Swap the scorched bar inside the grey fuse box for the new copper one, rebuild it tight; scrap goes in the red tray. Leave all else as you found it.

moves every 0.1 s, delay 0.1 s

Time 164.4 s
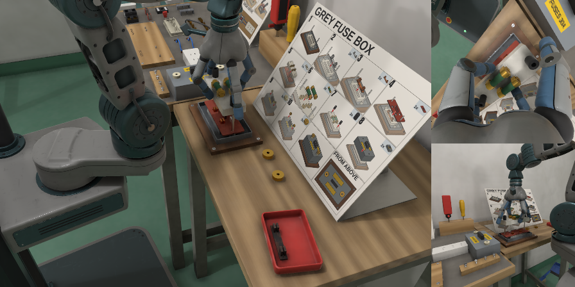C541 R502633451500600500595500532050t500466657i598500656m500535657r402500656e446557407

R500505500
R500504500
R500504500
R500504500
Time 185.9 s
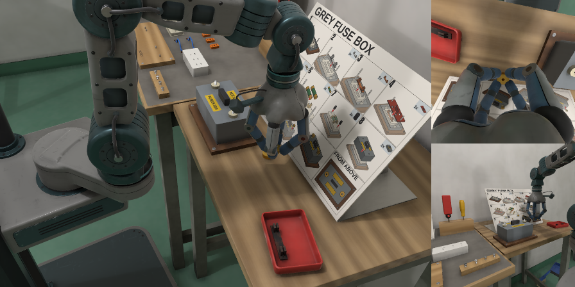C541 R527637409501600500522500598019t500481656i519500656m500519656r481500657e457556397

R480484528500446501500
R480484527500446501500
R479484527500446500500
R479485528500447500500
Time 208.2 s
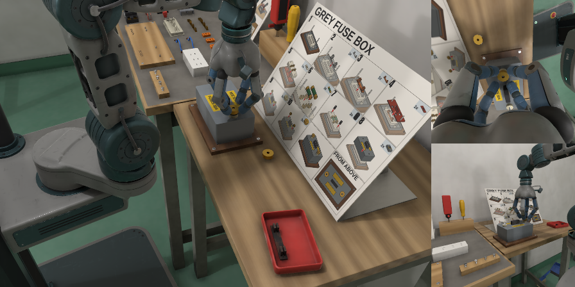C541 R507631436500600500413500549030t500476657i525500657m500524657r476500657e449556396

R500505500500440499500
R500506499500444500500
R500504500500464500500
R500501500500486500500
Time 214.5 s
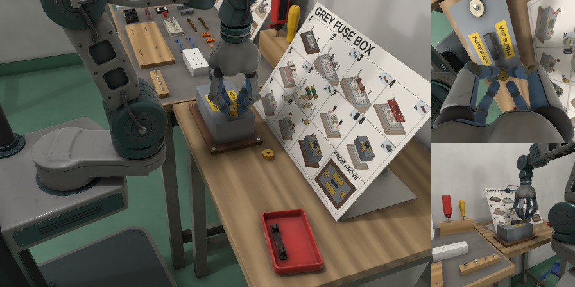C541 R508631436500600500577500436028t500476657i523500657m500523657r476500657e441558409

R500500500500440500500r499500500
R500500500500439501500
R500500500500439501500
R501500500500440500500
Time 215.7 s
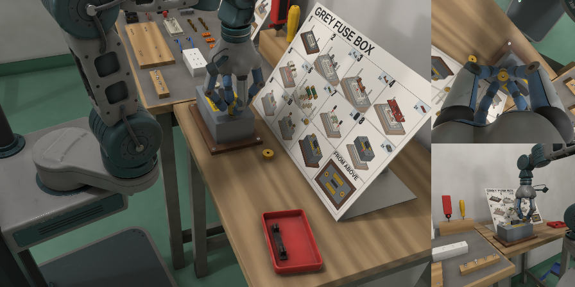C541 R507631436500600500461500592030t500476657i524500657m500524657r475500657e447557397

R500501500500440500500
R500502500500439500500
R500503500500439500500
R500505500500439500500
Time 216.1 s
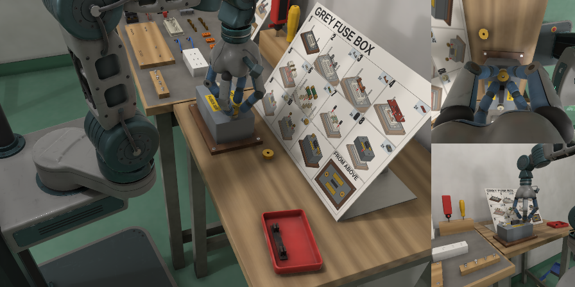C541 R507631436500600500404500528030t500476657i524500657m500524657r475500657e449556395

R500506500500444500500
R500505500501464500500
hold
R500500499500498499500
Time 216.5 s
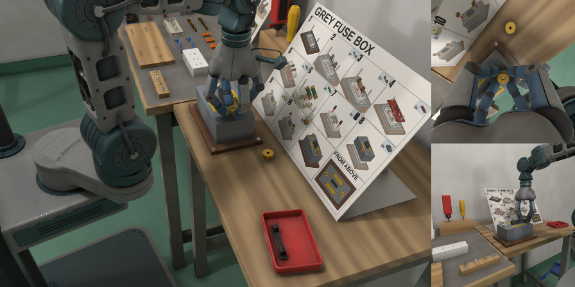C541 R508633436500600500407500464030t500476657i524500657m500524657r475500657e450556394

hold
hold
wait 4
R500501500
hold
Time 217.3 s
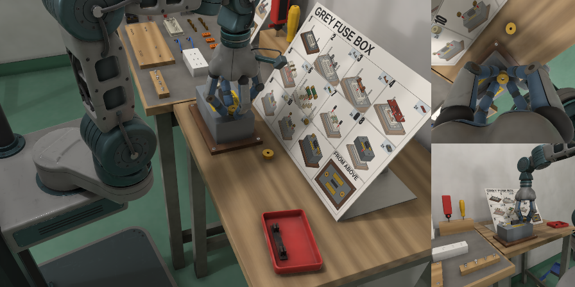C541 R508633435501600500407501464030t500476657i524500657m500524657r475500657e450556394

hold
hold
Rt500511500i489500500m500489500r511500500
R500500501500503500500
R499500501500512500500t500511500i489500500m500489500r511500500
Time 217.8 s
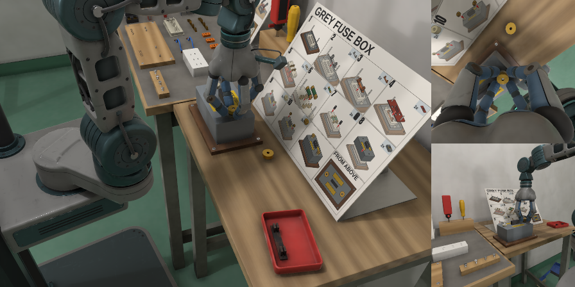C541 R508633435501600500406501465022t500480658i520500657m500521657r479500658e450556394

R499501500500523501500t500507495i489500494m500488493r512500493
R499502500500539501500t500517488i474500482m500473481r527500481
R499502500500551500500t500526480i461500468m500461468r539500468e500501500
R500500500500557500500i462500470
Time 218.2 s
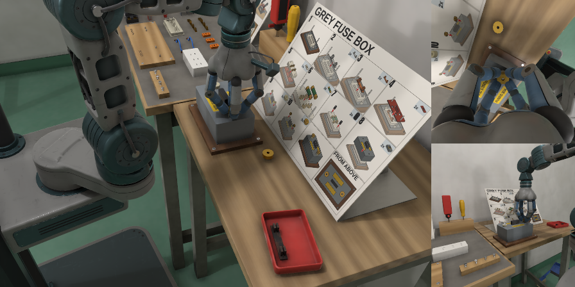C541 R507634436500600500401500517018t500481656i518500657m500518657r482500657e449556395

R500499499500558500500i463500472m500463472r537500472
R500499500500558500500t500524484i464500472
R500499500500558500500
R500499500500558500500
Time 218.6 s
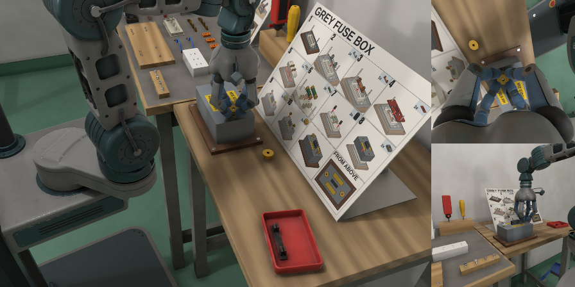C541 R507634436500600500447500585017t500482656i518500656m500518657r482500657e448557396

R500499500500558500500
R500499500500557500500
R500499500500557500500
R500499500500558500500
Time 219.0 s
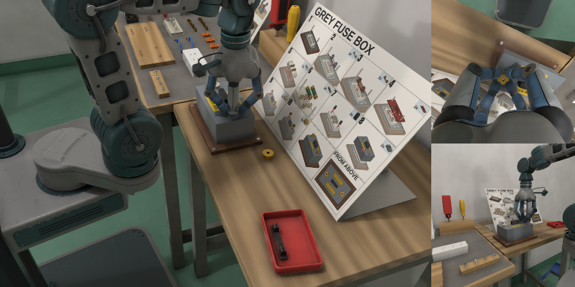C541 R507634436500600500517500599017t500482655i518500656m500518657r482500657e447557398

R500499500500558501500e498500505
R500498500500558501500
R500498499500557500500
R500499500500558500500
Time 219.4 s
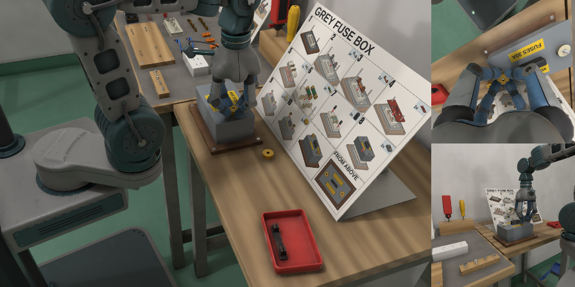C541 R508634436500600500585500552017t500482655i518500656m500518657r482500657e446557400

R500499500500558500500
R500499500500558501500
R500499500500558501500t500524485m500463471
R499499500500557500500
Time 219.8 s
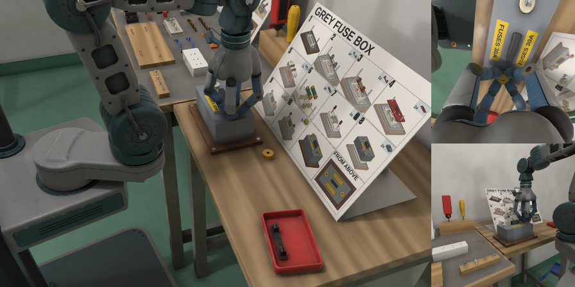C541 R508634436500600500596500471017t500482655i518500656m500518657r482500657e443558404

R499499500500557500500e495501510
R499499500500558500500
R500499500500556500500
R499498500500548500500
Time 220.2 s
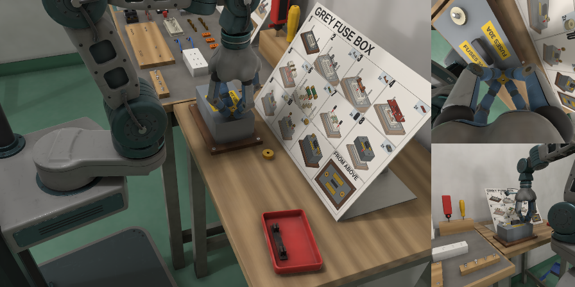C541 R508634436500600500534500406017t500482655i518500656m500518656r482500657e440558411

R499498500500539500500
R499499500500535500500
R499499500500534500500t500523486r537500472
R499498500500534500500e498501507
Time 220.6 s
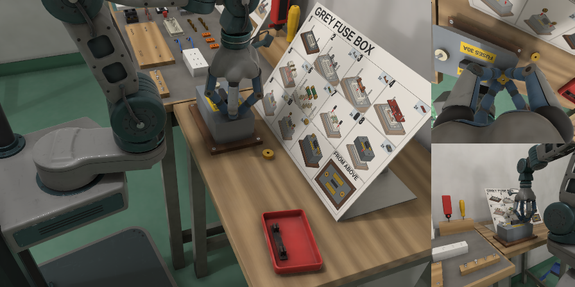C541 R508634436500600500480500402017t500482656i518500656m500518656r482500657e439559416

R500499500500534500500
R500499500500533500500
R500499500500531500500
R500499500500520500500
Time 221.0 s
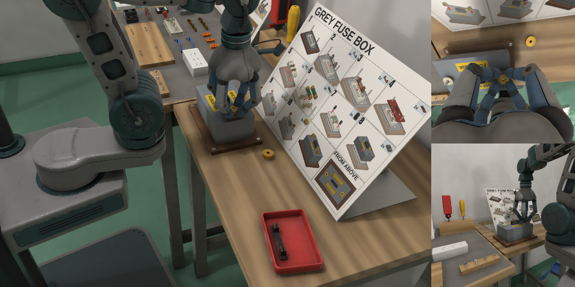C541 R508634436500600500437500422017t500482656i518500656m500518656r482500657e438559420

hold
R499499500500502499500
hold
R500498500500501500500
